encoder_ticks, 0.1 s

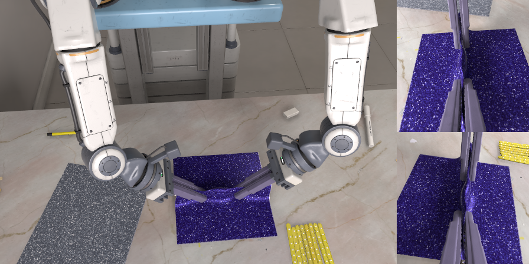R joints -6 65 90 70 49 34, 738 34 787, -3 71 -71, 100 5 0, 4. L joints 14 65 91 60 54 29, 738 122 787, 3 -71 -71, -100 -5 0, 4. Torso joints 705. Camera 1120 -5 1475, -63 6 -78, 9 100 0
1982,2793,3068,2840,2604,2430,4,2203,2787,3088,2729,2658,2380,4,705

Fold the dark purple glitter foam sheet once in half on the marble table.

1982,2809,3058,2844,2602,2422,19,2203,2793,3084,2730,2657,2378,9,705
